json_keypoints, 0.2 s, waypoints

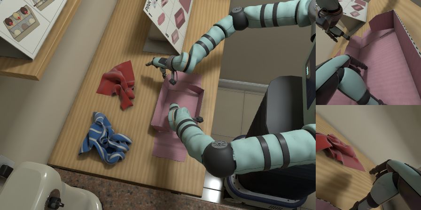R 650 -121 55, 33 -12 -94, 88 -33 35, 60, tips 13 -10 103, 13 88 104, 5 37 62. L 519 75 10, 0 -1 -100, -49 87 -1, 60, tips 13 11 102, 13 -86 104, 6 -37 63. Base. Camera 384 588 1038, 19 -47 -86, -97 -22 -9
{"right": {"points": [610.5, -107.0, 167.7, 614.4, -107.9, 41.3, 684.7, -134.0, 68.9], "thumb": [13.1, -10.1, 103.4], "index": [13.1, 87.8, 104.3], "middle": [5.0, 36.8, 62.2]}, "left": {"points": [518.0, 76.0, 130.4, 499.2, 109.6, 10.0, 537.9, 40.2, 10.8], "thumb": [13.2, 10.7, 102.3], "index": [13.0, -86.2, 104.4], "middle": [5.6, -36.9, 62.5]}, "base": [0.0, 0.0, 0.000]}

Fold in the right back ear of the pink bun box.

{"right": {"points": [576.5, -95.8, 171.6, 579.7, -96.3, 45.1, 652.1, -117.5, 72.5], "thumb": [13.2, -10.4, 103.2], "index": [13.3, 89.2, 104.2], "middle": [5.0, 36.5, 62.7]}, "left": {"points": [517.4, 77.0, 121.5, 501.5, 105.4, 1.4, 533.5, 48.2, 1.5], "thumb": [14.8, 5.7, 103.1], "index": [14.8, -74.1, 106.7], "middle": [5.6, -37.1, 62.0]}, "base": [0.1, 0.0, 0.000]}
